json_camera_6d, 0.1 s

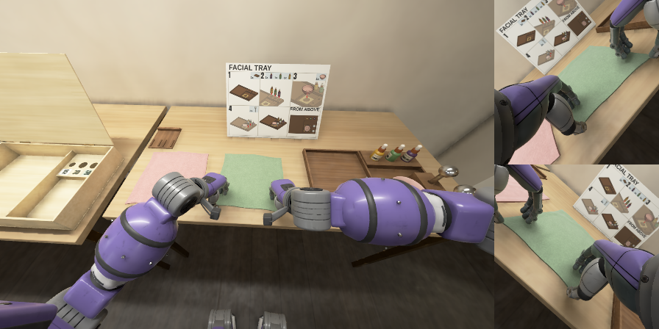R 93 127 528, 0 63 77, -13 -77 63, 38, tips 15 20 124, 21 73 125, 4 73 125, -13 74 122. L -90 112 542, 0 64 77, -36 72 -59, 37, tips 15 -21 124, 21 -73 125, 4 -73 125, -13 -74 122. Base. Head 3 51. Camera 520, 0 -63 -77
{"right": {"position": [0.093, 0.127, 0.528], "rotation": [-0.991, 0.105, -0.083, -0.134, -0.767, 0.628], "gripper": 0.038, "thumb": [0.015, 0.020, 0.124], "index": [0.021, 0.073, 0.125], "middle": [0.004, 0.073, 0.125], "ring": [-0.013, 0.074, 0.122]}, "left": {"position": [-0.090, 0.112, 0.542], "rotation": [0.934, 0.276, -0.227, -0.358, 0.720, -0.594], "gripper": 0.037, "thumb": [0.015, -0.021, 0.124], "index": [0.021, -0.073, 0.125], "middle": [0.004, -0.073, 0.125], "ring": [-0.013, -0.074, 0.122]}, "base": [0.000, 0.000, 0.000], "head": [0.049, 0.883]}

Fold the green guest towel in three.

{"right": {"position": [0.094, 0.136, 0.541], "rotation": [-0.991, 0.104, -0.084, -0.134, -0.768, 0.627], "gripper": 0.033, "thumb": [0.015, 0.024, 0.124], "index": [0.021, 0.069, 0.125], "middle": [0.004, 0.070, 0.125], "ring": [-0.013, 0.069, 0.122]}, "left": {"position": [-0.089, 0.121, 0.555], "rotation": [0.937, 0.270, -0.223, -0.350, 0.723, -0.596], "gripper": 0.031, "thumb": [0.015, -0.025, 0.124], "index": [0.021, -0.070, 0.125], "middle": [0.004, -0.069, 0.125], "ring": [-0.013, -0.069, 0.122]}, "base": [0.000, 0.000, 0.000], "head": [0.049, 0.883]}
